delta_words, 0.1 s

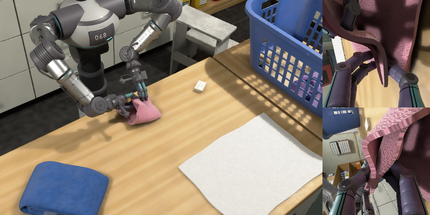R -36 1009 1039, 75 31 58, -25 95 -19, 3, tips 0 -7 98, 8 10 99, -8 5 98. L -8 1041 1078, 35 60 -72, -27 80 54, 4, tips 0 10 97, 8 -8 96, -8 -3 97. Camera 1076, 4 71 70, 100 -5 0

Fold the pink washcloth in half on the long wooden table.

R left 2 down 6 near 1 tipaway 0 close 3t500523486i500478489m500481490 L left 2 down 9 near 2 tipaway 1 close 4t500477486i500520491m500516491
